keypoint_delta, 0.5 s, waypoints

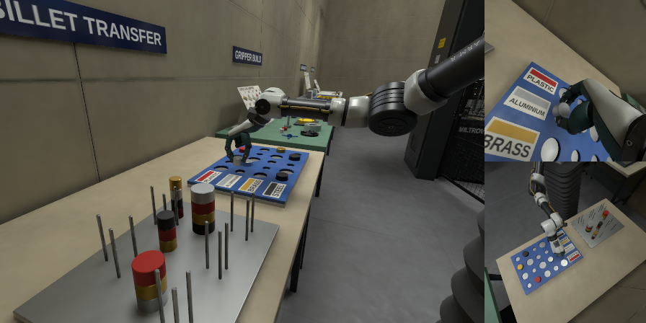R -7 270 784, 0 100 0, -88 0 47, 26, tips 15 25 124, 24 66 125, 7 67 125, -10 43 56, -22 42 51. Base. Camera 339, 1 34 94, 100 -3 0

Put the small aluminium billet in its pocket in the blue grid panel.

R508527523487500509514499495t503530489i498485495m499485494r500500500l500500500 B500500500
